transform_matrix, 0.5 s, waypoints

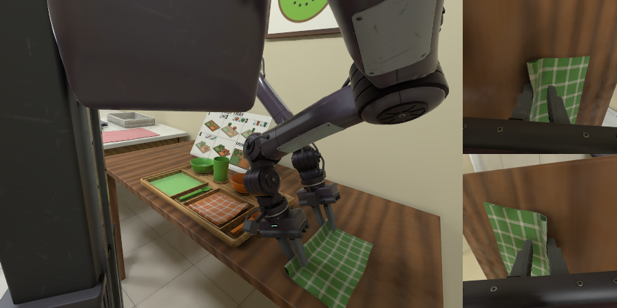R 331 1 24, 38 -36 -85, -40 77 -50, 20. L 501 88 24, 23 -44 -87, 40 -77 50, 20. Base. Camera 16 -333 415, 34 89 -31, 94 -34 7
right matrix: -0.837 -0.396 0.377 0.331 -0.526 0.771 -0.358 0.001 -0.149 -0.498 -0.854 0.024; gripper: 0.020
left matrix: 0.889 0.398 0.226 0.501 0.458 -0.770 -0.445 0.088 -0.003 0.499 -0.867 0.024; gripper: 0.020
base: 0.000 0.000 0.000

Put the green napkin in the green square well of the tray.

right matrix: -0.856 -0.444 0.264 0.312 -0.490 0.860 -0.143 0.039 -0.164 -0.251 -0.954 0.060
left matrix: 0.889 0.442 0.121 0.483 0.458 -0.860 -0.225 0.124 0.004 0.256 -0.967 0.060
